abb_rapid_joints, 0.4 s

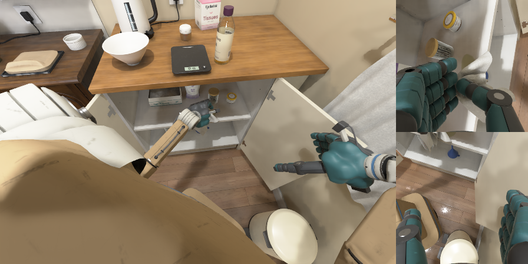R joints 19 12 124 41 -112 57, 476 -129 813, 27 45 -85, 88 -46 3, 156, tips 0 -96 181, 43 93 184, 14 93 184, -14 93 184, -43 93 184. L joints -3 9 106 -5 -52 53, 550 344 642, 74 18 -65, -39 -67 -63, 0, tips 0 3 175, 43 -19 183, 14 -19 183, -14 -19 183, -43 -19 183. Torso joints 402. Camera 92 43 1286, 43 33 -84, 61 -79 0
T_ROB_R: MoveAbsJ [18.7,11.9,124.3,40.8,-111.6,56.5], vmax, fine, tool0;
T_ROB_R: g_MoveTo 156.4;
T_ROB_R: Set_thumb [0.0,-95.9,180.6];
T_ROB_R: Set_index [42.7,92.9,183.7];
T_ROB_R: Set_middle [14.2,92.9,183.7];
T_ROB_R: Set_ring [-14.2,92.9,183.7];
T_ROB_R: Set_little [-42.7,92.9,183.7];
T_ROB_L: MoveAbsJ [-3.5,9.2,106.0,-5.5,-51.5,53.2], vmax, fine, tool0;
T_ROB_L: g_MoveTo 0.0;
T_ROB_L: Set_thumb [0.0,2.6,175.3];
T_ROB_L: Set_index [42.7,-19.4,183.1];
T_ROB_L: Set_middle [14.2,-19.4,183.1];
T_ROB_L: Set_ring [-14.2,-19.5,183.1];
T_ROB_L: Set_little [-42.7,-19.4,183.1];
Set_torso [402.4];

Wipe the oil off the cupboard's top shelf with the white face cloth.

T_ROB_R: MoveAbsJ [18.7,11.9,124.4,40.8,-111.7,56.5], vmax, fine, tool0;
T_ROB_R: Set_thumb [0.0,-95.8,180.6];
T_ROB_R: Set_index [42.7,92.8,183.7];
T_ROB_R: Set_middle [14.2,92.8,183.7];
T_ROB_R: Set_ring [-14.2,92.8,183.7];
T_ROB_R: Set_little [-42.7,92.8,183.7];
T_ROB_L: MoveAbsJ [2.6,12.5,89.9,-11.2,-45.0,60.3], vmax, fine, tool0;
T_ROB_L: Set_thumb [0.0,-6.2,171.2];
T_ROB_L: Set_index [42.7,-13.0,180.5];
T_ROB_L: Set_middle [14.2,-13.0,180.5];
T_ROB_L: Set_ring [-14.2,-13.1,180.6];
T_ROB_L: Set_little [-42.7,-12.7,180.7];
